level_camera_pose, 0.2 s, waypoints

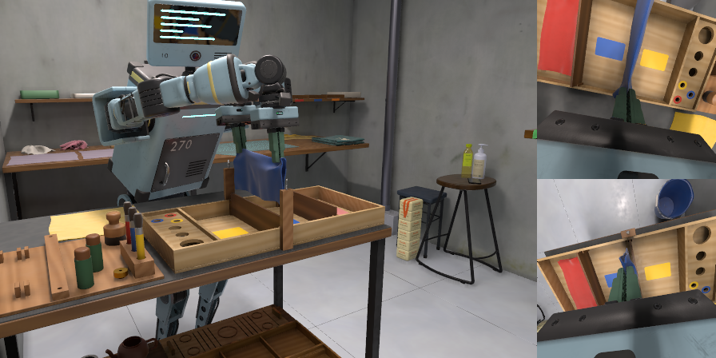R 22 161 982, 7 99 -12, -86 0 -51, 3. L -80 163 1152, 13 96 -23, -86 0 -51, 3. Base. Camera 377, 0 21 98, 100 1 0
R505540495507599488414500449003 L480541538513596477414500449003 B500500500

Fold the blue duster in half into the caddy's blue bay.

R506540495507599488414500449000 L480541538513596477414500449000
